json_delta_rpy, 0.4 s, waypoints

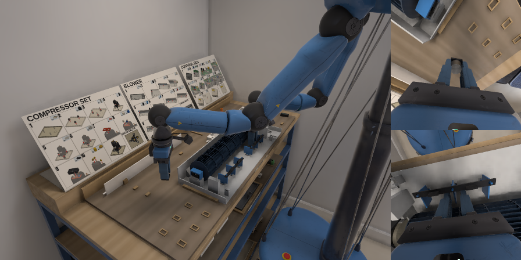R 359 88 56, 0 0 -100, 1 100 0, 24. L 489 589 130, 0 0 -100, -49 87 0, 25. Base. Camera -3 1102 666, 51 -73 -46, -83 -56 -2

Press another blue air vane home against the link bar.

{"right": {"position": {"x": 0.1, "y": -1.7, "z": -0.4}, "rotation": {"roll": 0.1, "pitch": 0.2, "yaw": -0.2}, "grip": 0.00}, "left": {"position": {"x": 0.5, "y": 0.3, "z": -0.5}, "rotation": {"roll": 0.5, "pitch": -0.3, "yaw": 0.0}, "grip": 0.00}, "base": {"forward": 0.0, "left": 0.7, "turn_left": 0.0}}
